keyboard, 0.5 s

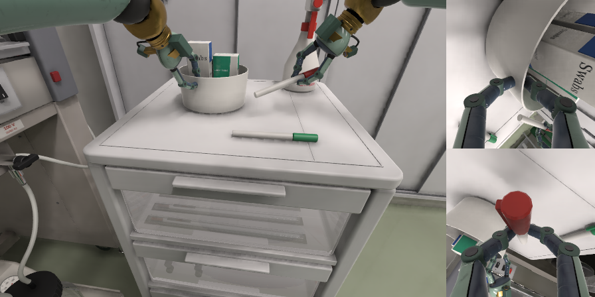R 139 105 412, -54 83 16, 34 39 -86, 7, tips 0 -9 96, 0 10 96. L -51 111 416, 41 75 53, 33 -66 68, 4, tips 0 7 97, 0 -8 96. Camera 838, 0 54 84, 100 0 0

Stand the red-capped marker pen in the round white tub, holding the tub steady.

R> a45 r47 w2 i28 q30 l14 x7 L> x4 index 0 -1 0
